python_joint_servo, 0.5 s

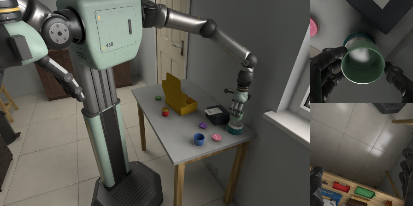R joints -4 132 15 110 -82 42 30, 412 -439 606, 0 0 -100, 0 100 0, 126, tips 0 -75 145, 23 74 147, 0 74 147, -23 74 147. L joints 68 54 -97 62 -62 0 9, 536 489 137, 0 0 -100, 1 100 0, 66, tips 0 45 145, 23 -31 147, 0 -39 147, -23 -31 147. Torso joints 907. Base. Camera 770 -519 788, -56 64 -53, 77 64 -3
right.servo_j([-0.065, 2.296, 0.262, 1.916, -1.433, 0.729, 0.523])
right.gripper.move(0.126)
right.move_thumb(0.000, -0.075, 0.145)
right.move_index(0.023, 0.074, 0.147)
right.move_middle(0.000, 0.074, 0.147)
right.move_ring(-0.023, 0.074, 0.147)
left.servo_j([1.187, 0.936, -1.696, 1.075, -1.077, 0.005, 0.149])
left.gripper.move(0.066)
left.move_thumb(0.000, 0.045, 0.145)
left.move_index(0.023, -0.031, 0.147)
left.move_middle(0.000, -0.039, 0.147)
left.move_ring(-0.023, -0.031, 0.147)
torso.move(0.907)
base.move(0.000, 0.000, 0.000)

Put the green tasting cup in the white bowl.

right.servo_j([-0.064, 2.294, 0.261, 1.916, -1.434, 0.729, 0.522])
left.servo_j([1.154, 0.856, -1.708, 0.965, -1.037, 0.025, 0.113])
left.gripper.move(0.051)
left.move_thumb(0.000, 0.024, 0.142)
left.move_index(0.023, -0.020, 0.144)
left.move_middle(0.000, -0.028, 0.146)
left.move_ring(-0.023, -0.020, 0.145)
